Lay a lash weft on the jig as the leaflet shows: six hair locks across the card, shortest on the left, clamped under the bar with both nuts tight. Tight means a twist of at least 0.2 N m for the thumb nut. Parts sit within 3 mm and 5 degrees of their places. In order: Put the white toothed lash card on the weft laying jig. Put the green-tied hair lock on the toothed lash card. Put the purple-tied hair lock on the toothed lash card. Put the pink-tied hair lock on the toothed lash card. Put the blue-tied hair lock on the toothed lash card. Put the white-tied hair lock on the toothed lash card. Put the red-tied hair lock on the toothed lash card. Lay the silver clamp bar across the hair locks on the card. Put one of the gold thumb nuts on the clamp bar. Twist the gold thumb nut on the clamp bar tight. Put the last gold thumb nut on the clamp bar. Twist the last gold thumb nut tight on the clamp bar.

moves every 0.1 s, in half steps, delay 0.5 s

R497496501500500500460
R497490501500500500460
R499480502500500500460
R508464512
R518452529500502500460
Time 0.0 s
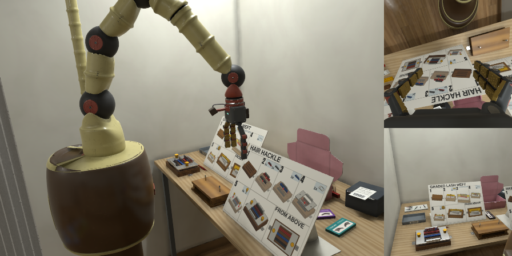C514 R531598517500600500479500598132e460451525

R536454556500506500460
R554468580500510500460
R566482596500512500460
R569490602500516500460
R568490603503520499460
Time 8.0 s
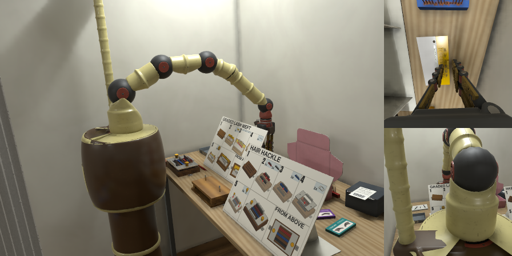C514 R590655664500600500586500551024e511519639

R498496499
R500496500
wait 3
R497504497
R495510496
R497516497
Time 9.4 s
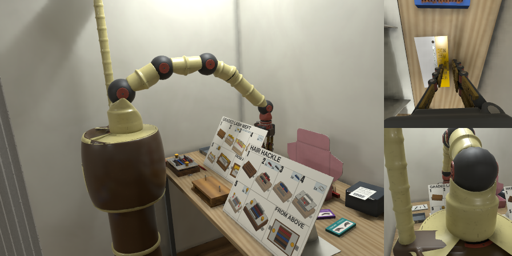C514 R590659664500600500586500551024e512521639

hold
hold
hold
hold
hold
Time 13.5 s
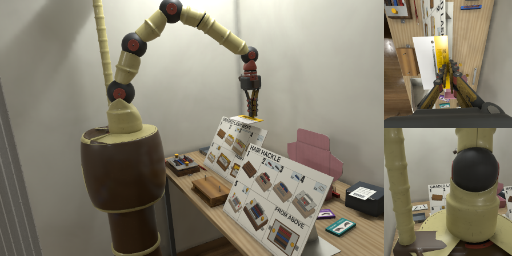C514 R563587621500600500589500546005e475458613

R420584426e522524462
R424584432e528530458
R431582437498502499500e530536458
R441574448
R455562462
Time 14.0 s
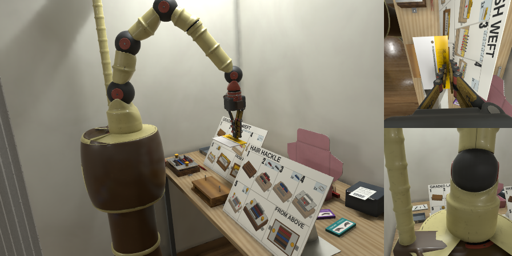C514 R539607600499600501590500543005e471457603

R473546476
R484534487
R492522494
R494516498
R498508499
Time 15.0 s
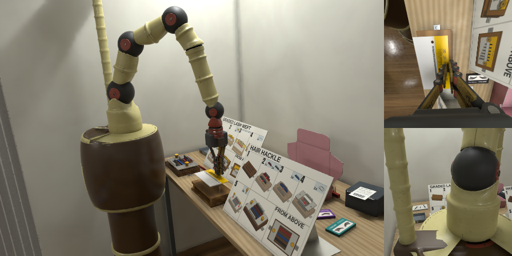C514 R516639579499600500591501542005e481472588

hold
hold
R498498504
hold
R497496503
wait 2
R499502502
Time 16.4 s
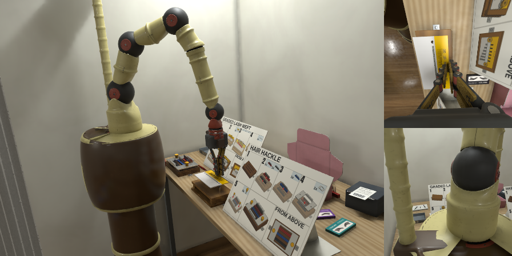C514 R517641579500600500591501542005e482473588

hold
hold
hold
R502504505495500511500
R506512507491500522500
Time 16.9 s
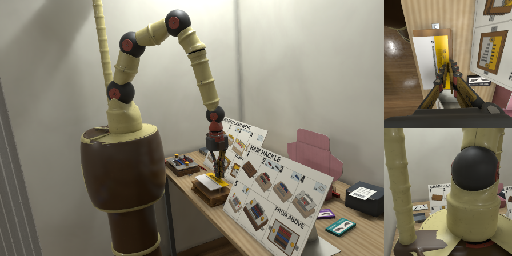C514 R517643579499600500591501542005e483475588

R504516506492500518500
R500514504
R497512503505500489500
R493514501508500480500
R493510501509500484500
R494504500506500492500
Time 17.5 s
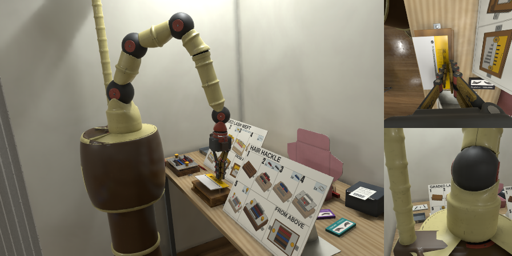C514 R517646579489599495590512541005e487478590

R496502500
hold
hold
R497500503500500500514
R497500503500500500512
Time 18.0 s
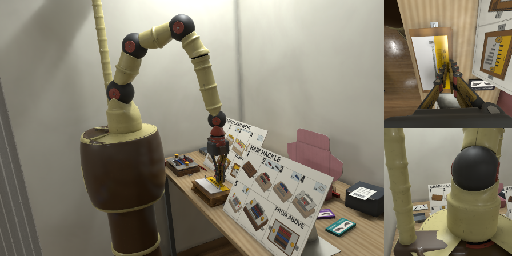C514 R517649579498600499591502542005e488480588

hold
hold
hold
hold
hold
hold
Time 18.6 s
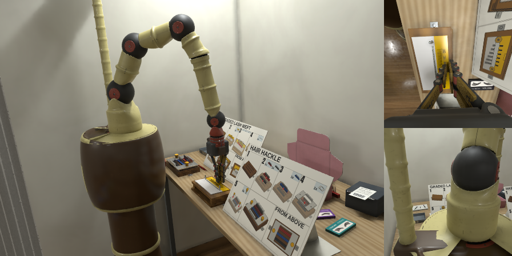C514 R517649579499600500591501542006e487480587

hold
R498486499
R499472502
R503452514
R505438530500500500508
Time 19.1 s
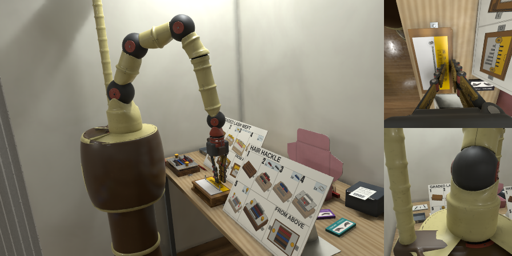C514 R517650579499600500591501542017e487480587

R518424557500496500500
R526416580500492500500
R530414595500486500500
R533414598500480500500
R531418599501474503500
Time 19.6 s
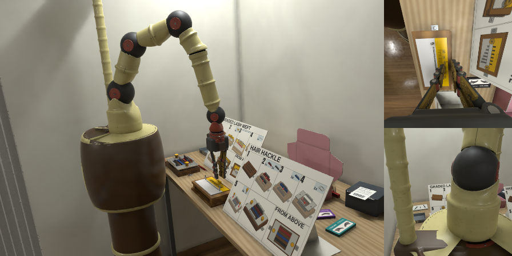C514 R517643581499600500591501542018e485476588

R532418600502470501500
R534420601502468501500
R534420601504464502500
R534424601504462502500
R534426601502460501500
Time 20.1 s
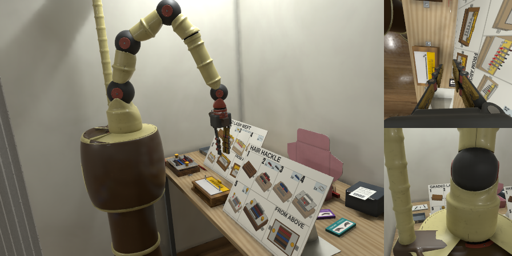C514 R525621603500600498585501553026e474461604

R535430603502456501500
R536436608502456501500
R537448610502456501500
R538464613502454501500
R539490616504454502500
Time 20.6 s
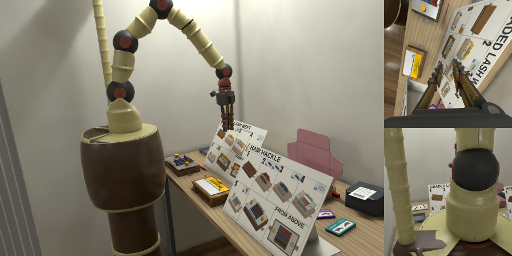C514 R534600631500600498564502577026e466453617

R539516616504456500500
R535540610503456499500
R534558602503456499500
R533572598503458499500
R532578595503462499500
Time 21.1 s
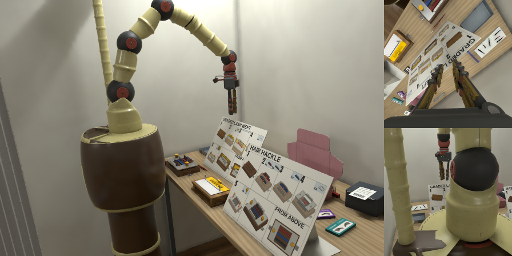C514 R545587661499600498527502596026e466454629

R529582592503464499500
R525584591503466497500
R525584591503470497500
R527582591503474499500
R528580589503480499500
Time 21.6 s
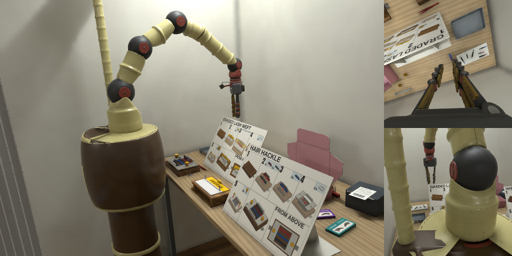C514 R555602690499600498487502599026e479469646

R527576582503486497500
R522562567503490497500
R516546550
R510532534
R506522522
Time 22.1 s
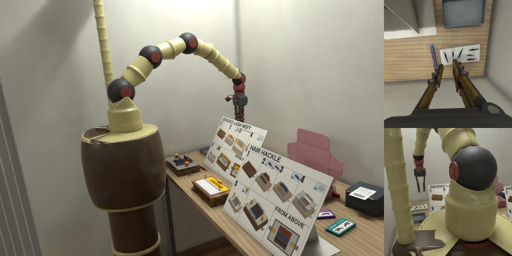C514 R563624715499600498460501592026e490494663

R505514515
R503508510
R500504504
R499500502
R498498499
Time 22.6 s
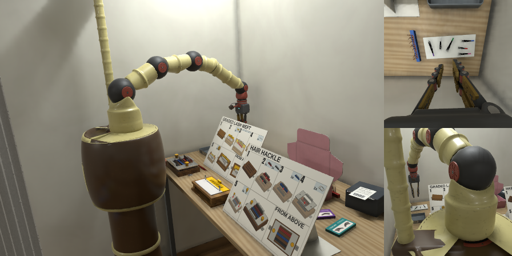C514 R568638731499600499455501589026e494517673

hold
hold
hold
hold
hold
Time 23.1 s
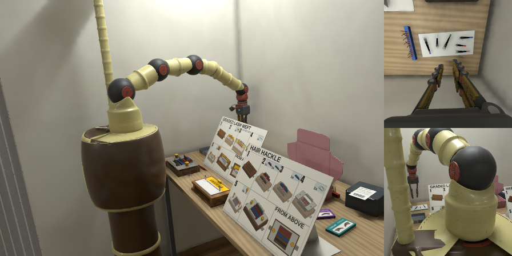C514 R569641734500600499455501589026e495523675

R498494495
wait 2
R495496496
hold
R497496497500500500494
R494500493
R485506489500504500500
R472514484500516500504
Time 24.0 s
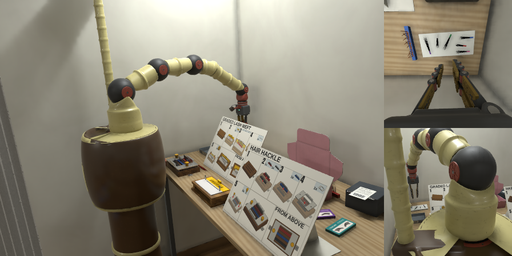C514 R569641733500600499455500589026e495522674

R465520481501530498500
R462526478501542498500
R462526478502550501500
R467522480502544501500
R475520483500534500500
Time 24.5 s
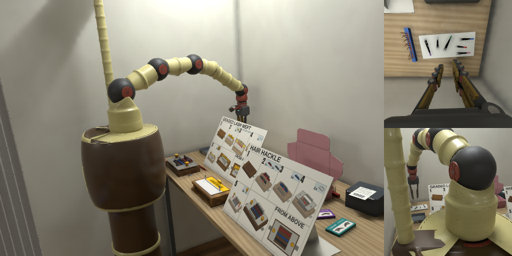C514 R568642732500600499456501590026e495522674

R483518489500522500500
R487518490499512502500
R494514493500506500500
R497510497
R497506497
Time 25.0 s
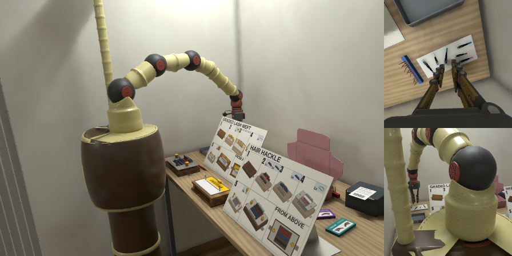C514 R559650727500600500492500600020e492516674

R497500497500500500500
hold
R498496499
hold
hold
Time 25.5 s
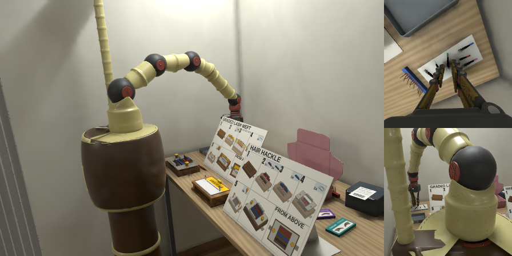C514 R556655726500600500504500600020e492518674

R499502497500502500500
R496508498
R496512498
R498512499
R499510497
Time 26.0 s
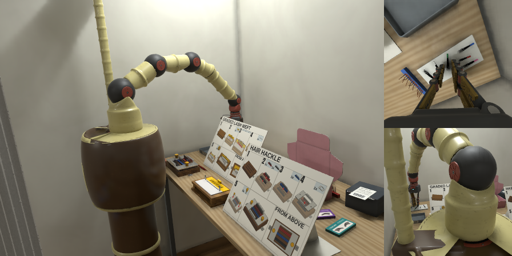C514 R556656726500600500504500600020e492519674

R500504496
R499498497
hold
R497498497500500500480
hold
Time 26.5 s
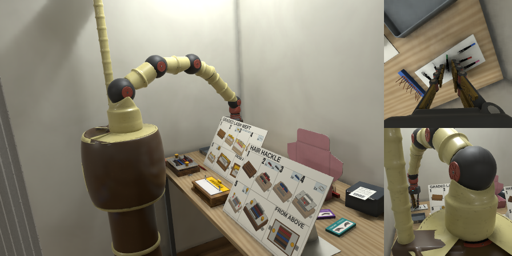C514 R556659726500600499505501600020e492521675

hold
hold
hold
hold
hold
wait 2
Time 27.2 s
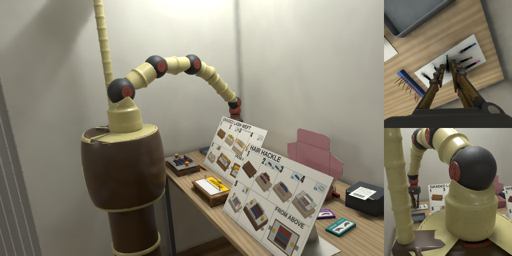C514 R556660726500600500505500600018e493522675

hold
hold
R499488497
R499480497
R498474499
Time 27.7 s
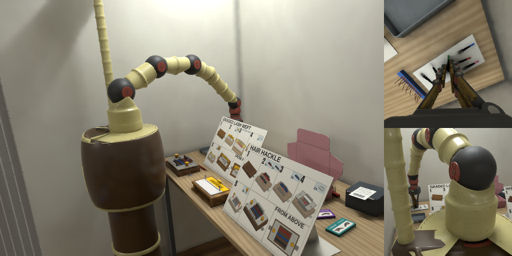C514 R556660726500600499505501600009e493522675

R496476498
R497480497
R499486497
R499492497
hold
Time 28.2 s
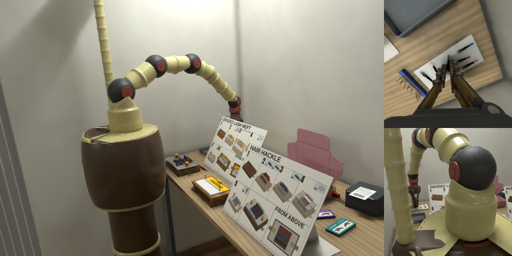C514 R556658726500600500505500600008e492521674

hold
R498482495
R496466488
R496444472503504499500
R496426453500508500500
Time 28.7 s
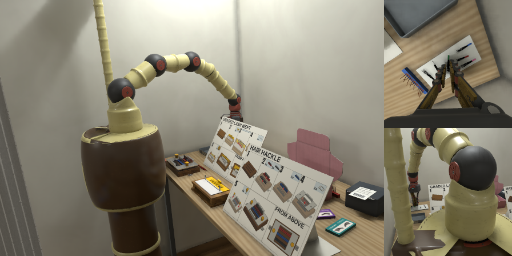C514 R556655726500600499505501600009e492518674

R497408434500512500500
R495398418499520502500
R495396412499528502500
R494398409497536501500
R494402409496542500500
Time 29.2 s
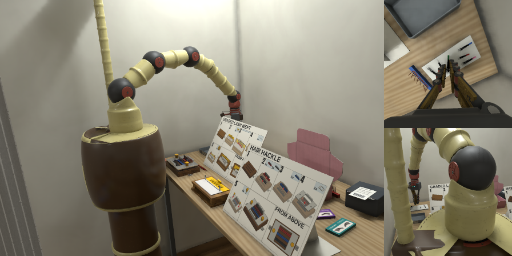C514 R556647722501600500507499600008e491511672

R496402410496546500500
R496404410496550500500
R494406409498554499500
R491414407498556499500
R487422406496558500500
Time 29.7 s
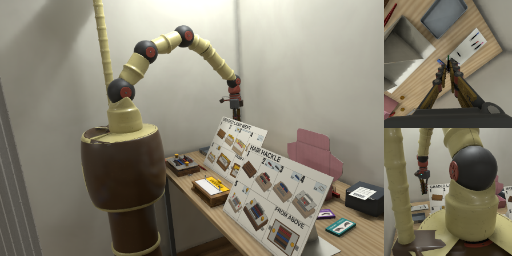C514 R555621700502600501531499595008e486485657

R483436400496560500500
R476450395496562500500
R470474388496562500500
R465494386496562500500
R458516387496564500500
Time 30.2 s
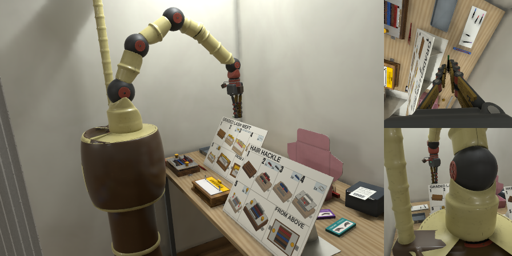C514 R553597676503600499572499570008e476465641

R456528391495564502500
R456540396495562502500
R458548398496562500500
R455554399496560500500
R453556399497558501500
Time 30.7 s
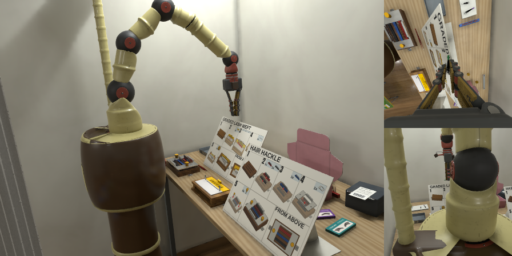C514 R545590648501600495598500519008e467455627

R450558400497556501500
R450558400495554502500
R449560399495550502500
R449562397497548501500
R448566396497542501500
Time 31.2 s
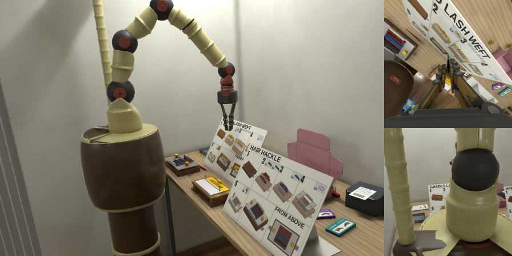C514 R534602621496600493593501463008e466454616

R448568396497536501500
R450572400497528501500
R454570407496522500500
R461566428496514500500
R472556447496508498500
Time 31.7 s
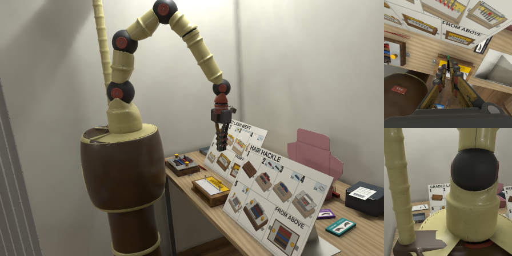C514 R520619594491600495565502424008e471460603

R484544470
R492534488
R497526497
R498518499
R498510499
